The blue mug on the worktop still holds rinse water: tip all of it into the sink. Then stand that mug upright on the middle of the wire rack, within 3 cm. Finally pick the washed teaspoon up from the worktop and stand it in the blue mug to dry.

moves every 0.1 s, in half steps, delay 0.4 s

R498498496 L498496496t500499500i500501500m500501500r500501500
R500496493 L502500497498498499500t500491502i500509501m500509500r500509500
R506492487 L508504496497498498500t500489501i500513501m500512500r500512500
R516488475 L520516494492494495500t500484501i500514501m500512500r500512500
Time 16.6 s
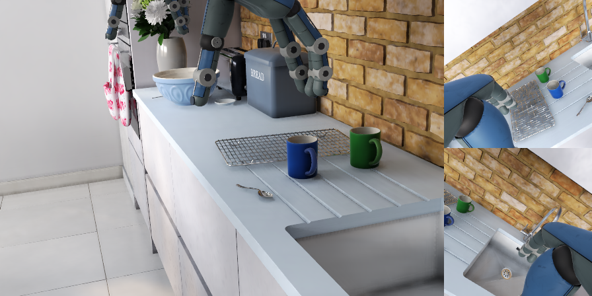C516 R511544470500600500596500528154t526483696i537667699m507668700r478668694e413394433 L452528609500600500404500472154t527517696i537333698m507332700r478331694e338389587

R526482460 L536530493488492490500t500488500i500512500m500512500r500512500
R534478448 L552546494481486485500t500488500i500511500m500512500r500512500
R537474443 L568558492475484479500t500494500i500504500m500510500r500510500
R539474444 L578566491472480477500t500496500i500503500m500505500r500505500
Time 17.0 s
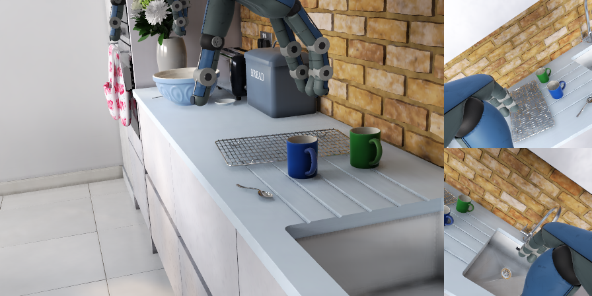C516 R511543469500600500596500528154t526483696i537667699m507668700r478668694e413394432 L452529609501600498404500471138t527508698i537344700m507342699r478341694e339389587

R536474445 L580572491470478476500t500497500m499500500r500502500
R530478455 L582574492469478475500t500492500i500505500m500501500
R523480462 L583574490469478475500t500498500i500501500
R511488476 L583574490470478473500t500501500
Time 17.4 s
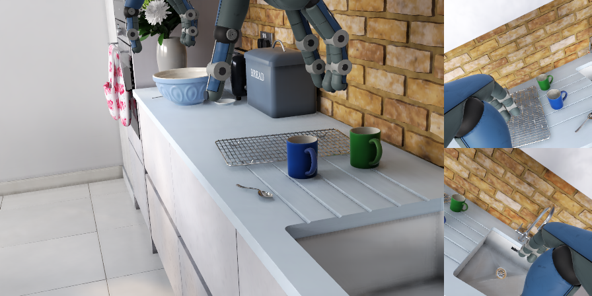C516 R518540461500600500596500528154t526483696i537667699m507668700r478668694e415394425 L463538607510599486407504463113t527495698i537355700m507355699r478355694e350393589

L583576490470478473500e610598544
L581576489470476473500e605608545
L581576489469476475500e598616548
L581576489469476475500
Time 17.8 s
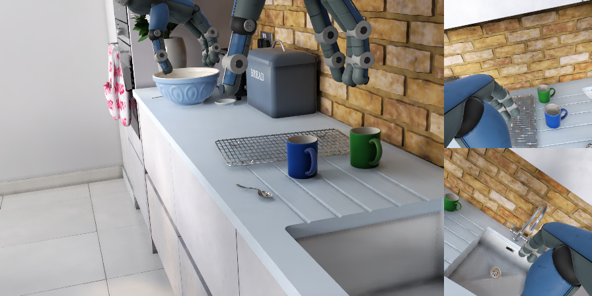C516 R523537454499600500596501528154t526483696i537667698m507668700r478668694e417394417 L479551605525592470413508451107t527490698i537358700m507356700r478356694e368403597

L583578490469478475500
L583578487470476473500
L583578487470476473500
L582576485470476476500
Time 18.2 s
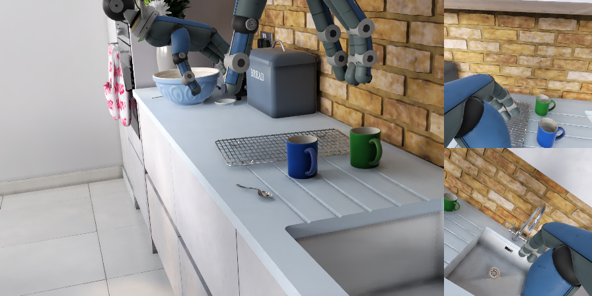C516 R524536453500600500596500528154t526483696i537667698m507668700r478668694e417394416 L495564603542580458422509438110t527492698i537357700m507357700r478356694e384420605

L582576485470476476500
L575570485472478477500
L563562489475480479500
L547546490482484483500
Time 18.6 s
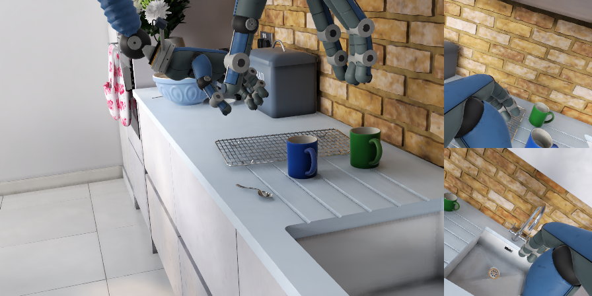C516 R524536453500600500596500528154t526483696i537667698m507668700r478668694e417393417 L511578600559564450431506427110t527492698i537357700m507357700r478356694e396442614

L532530492488488490500
L518512495
L508502496
hold
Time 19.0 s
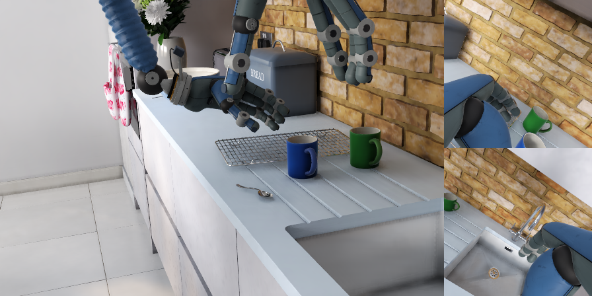C516 R524536453500600500596500528154t526483696i537667698m507668700r478668694e417393417 L525590598571547448441501420110t527492698i537357700m507357700r478356694e405467617

hold
hold
hold
hold
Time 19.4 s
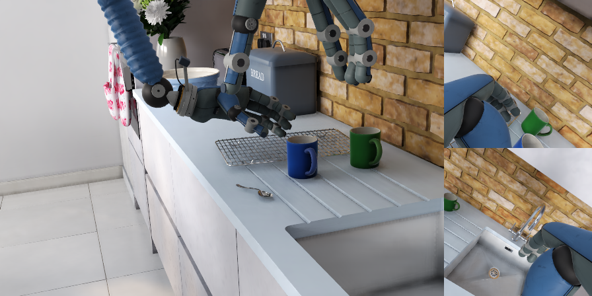C516 R523536453500600500596500528154t526483696i537667698m507668700r478668694e417393416 L529593598575542449444500417110t527492698i537357700m507357700r478356694e408475617

R498496496 L498494496
R496494495 L496492495
hold
L498492496
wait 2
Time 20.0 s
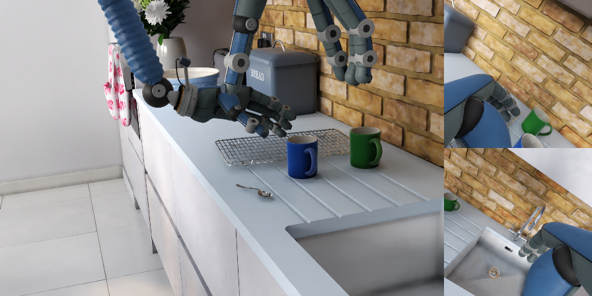C516 R524536453500600500596500528154t526483696i537667698m507668700r478668694e417393416 L529593598575543449444500417110t527492698i537357700m507357700r478356694e408475616

hold
L502502494
L509508489
L522520481
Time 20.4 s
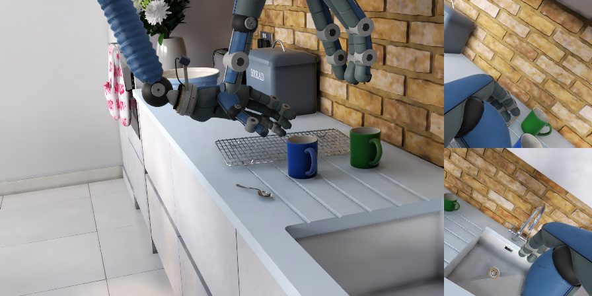C516 R523536453500600500596500528154t526483696i537667698m507668700r478668694e417393416 L529592597575543449444500417110t527492698i537357700m507357700r478356694e408474616

L534530474
L545542468
L551548462
L551548462500498500500
L545542468
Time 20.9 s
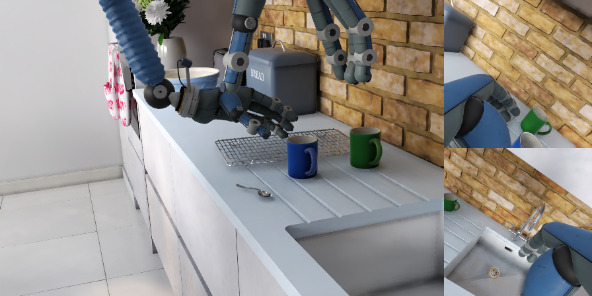C516 R523536453500600500596500528154t526483696i537667698m507668700r478668694e417393416 L531594596575543449444500417110t527492698i537357700m507357700r478356694e409476615

L533530476
R497496498 L518518483
L507508493
hold
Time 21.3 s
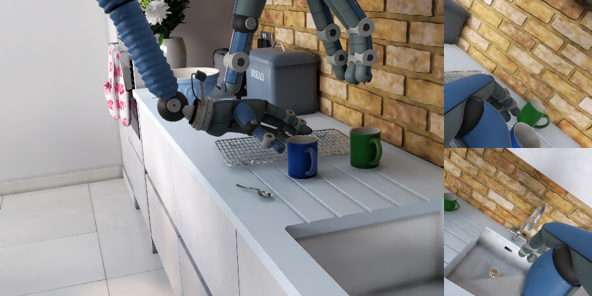C516 R524536453500600500596500528154t526483696i537667698m507668700r478668694e417393416 L540603590574542448443500418110t527492698i537357700m507357700r478356694e415486609

L499498497
hold
hold
hold
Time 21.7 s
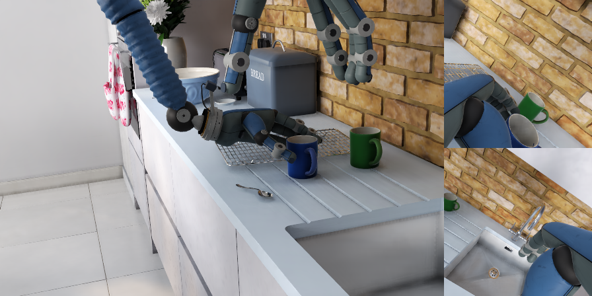C516 R523536453500600500596500528154t526483696i537667698m507668700r478668694e416393416 L545607587575542449444500417110t527492698i537357700m507357700r478356694e418492605

hold
L496496499
L494496501
hold
